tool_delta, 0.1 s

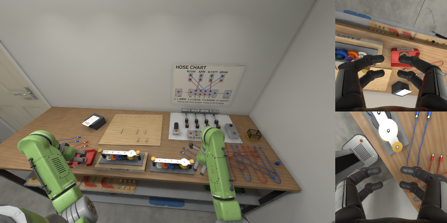R 186 640 311, 0 100 0, 55 0 84, 37, tips 18 -27 131, 18 26 131, -18 26 130, -18 -26 131. L -495 614 326, -3 97 24, -99 0 -13, 27, tips 18 22 131, 18 -21 130, -18 -22 130, -18 22 130. Base. Camera 776, 0 63 77, 100 0 0

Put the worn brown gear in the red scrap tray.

done
